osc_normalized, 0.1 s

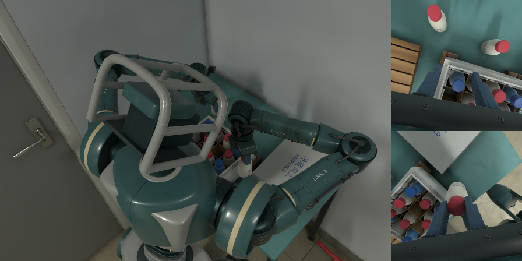R 306 -82 1017, 6 -7 -100, -70 -71 1, 29. L 498 168 960, 25 -5 -97, -17 -99 0, 52. Base. Camera -251 -338 1883, 51 40 -76, 53 -84 -9

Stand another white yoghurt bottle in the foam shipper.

[0.039, 0.073, 0.015, 0.003, -0.002, 0.209, 0.99, 0.158, 0.067, -0.010, 0.006, 0.003, 0.052, 0.05, 0.000, 0.000, 0.000]
